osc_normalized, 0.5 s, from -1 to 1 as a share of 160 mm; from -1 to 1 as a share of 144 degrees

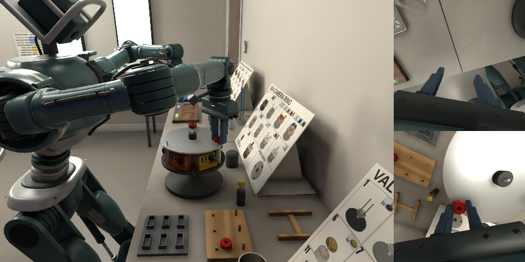R 496 -36 184, 0 0 -100, -60 80 0, 27. L 349 330 197, 0 0 -100, -51 -86 0, 62. Base. Camera 424 -774 505, 1 93 -37, 100 -2 -2

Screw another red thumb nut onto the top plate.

[0.001, -0.012, 0.007, 0.000, -0.001, -0.326, 0.68, 0.000, 0.000, 0.000, 0.000, 0.000, 0.000, -0.13, 0.000, 0.000, 0.000]
